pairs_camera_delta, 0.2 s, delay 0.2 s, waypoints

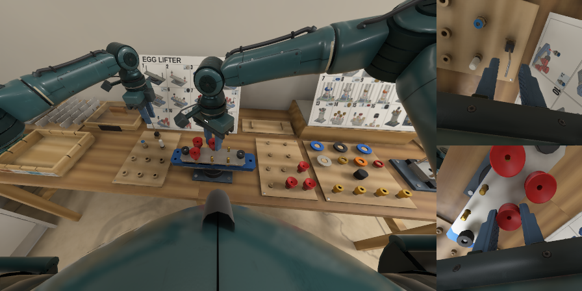R -15 -7 460, 0 65 76, -74 -51 44, 29. L -262 -107 558, 0 66 75, 7 -75 66, 29. Base. Head 0 49. Camera 456, 0 -66 -75

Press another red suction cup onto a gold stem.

R: position x=-1 y=-1 z=-1 rotation rx=+0.0 ry=+0.1 rz=-0.2 grip=-11 | L: position x=+0 y=+0 z=+1 rotation rx=-0.1 ry=+0.0 rz=+0.0 | base forward=+0 left=+0 turn_left=+0.0
